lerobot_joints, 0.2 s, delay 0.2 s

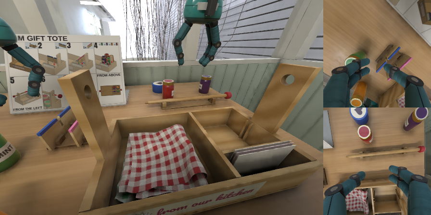R joints 90 55 -66 92 -94 91 -32, 529 -169 190, 18 0 -98, -2 -100 0, 53, tips 0 -36 146, 12 35 147, -12 34 147. L joints 81 68 -66 102 -87 90 -2, 462 253 139, 0 0 -100, 60 -80 -1, 31, tips 0 24 145, 12 -24 146, -12 -24 146. Torso joints 486. Base. Head -10 30. Camera 197 -16 227, 85 -15 -50, -17 -99 0
{"right_j1.pos": 90.0, "right_j2.pos": 54.8, "right_j3.pos": -65.6, "right_j4.pos": 92.5, "right_j5.pos": -93.7, "right_j6.pos": 90.7, "right_j7.pos": -31.9, "right_grip.pos": 42, "right_thumb_x.pos": 0.0, "right_thumb_y.pos": -35.6, "right_thumb_z.pos": 145.5, "right_index_x.pos": 11.5, "right_index_y.pos": 34.5, "right_index_z.pos": 147.1, "right_middle_x.pos": -11.5, "right_middle_y.pos": 34.4, "right_middle_z.pos": 147.0, "left_j1.pos": 80.9, "left_j2.pos": 67.7, "left_j3.pos": -65.7, "left_j4.pos": 101.5, "left_j5.pos": -86.9, "left_j6.pos": 90.5, "left_j7.pos": -1.6, "left_grip.pos": 25, "left_thumb_x.pos": 0.0, "left_thumb_y.pos": 24.0, "left_thumb_z.pos": 145.3, "left_index_x.pos": 11.5, "left_index_y.pos": -24.2, "left_index_z.pos": 146.4, "left_middle_x.pos": -11.5, "left_middle_y.pos": -24.0, "left_middle_z.pos": 146.5, "t1.pos": 485.6, "forward.pos": 0.0, "left.pos": 0.0, "turn_left.pos": 0.0, "pan.pos": -9.9, "tilt.pos": 29.9}

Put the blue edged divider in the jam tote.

{"right_j1.pos": 88.9, "right_j2.pos": 56.4, "right_j3.pos": -65.8, "right_j4.pos": 84.4, "right_j5.pos": -97.6, "right_j6.pos": 86.7, "right_j7.pos": -39.0, "right_grip.pos": 48, "right_thumb_x.pos": 0.0, "right_thumb_y.pos": -39.3, "right_thumb_z.pos": 145.5, "right_index_x.pos": 11.5, "right_index_y.pos": 38.1, "right_index_z.pos": 147.1, "right_middle_x.pos": -11.5, "right_middle_y.pos": 38.0, "right_middle_z.pos": 147.0, "left_j1.pos": 80.8, "left_j2.pos": 64.1, "left_j3.pos": -66.3, "left_j4.pos": 98.2, "left_j5.pos": -88.7, "left_j6.pos": 89.9, "left_j7.pos": -14.8, "left_grip.pos": 22, "left_thumb_x.pos": 0.0, "left_thumb_y.pos": 22.3, "left_thumb_z.pos": 145.3, "left_index_x.pos": 11.5, "left_index_y.pos": -23.3, "left_index_z.pos": 147.0, "left_middle_x.pos": -11.5, "left_middle_y.pos": -22.7, "left_middle_z.pos": 146.0, "t1.pos": 485.6, "forward.pos": 0.0, "left.pos": 0.0, "turn_left.pos": 0.0, "pan.pos": -10.0, "tilt.pos": 29.9}
